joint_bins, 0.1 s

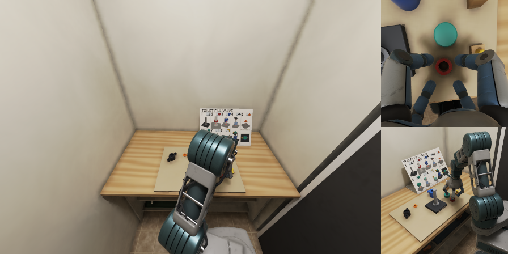R joints -61 104 22 115 -4 31 113, 452 -122 72, 20 -10 -98, -88 -45 -13, 59, tips 0 -40 157, 38 0 157, 0 38 157, -38 0 157. Torso joints 588. Base. Camera 26 147 755, 79 -15 -60, -18 -98 0

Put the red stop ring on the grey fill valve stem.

135 118 137 119 132 140 129 99 128 128 128 128 128 128 128 128 128 128 128 128 128 128 128 128
